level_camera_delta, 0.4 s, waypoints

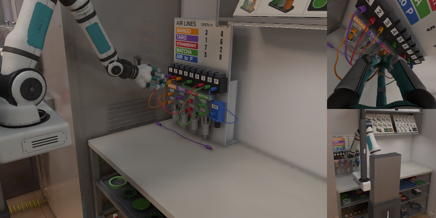R -4 308 1299, 79 38 49, 49 9 -87, 5, tips 0 -12 148, 10 -4 147, 5 7 146, -7 9 148, -9 -4 147. Base. Camera 594, 0 32 95, 100 0 0

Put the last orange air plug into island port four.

R549501534504503497495t500504498i494502497m498496498r507490493l506503497 B500500500
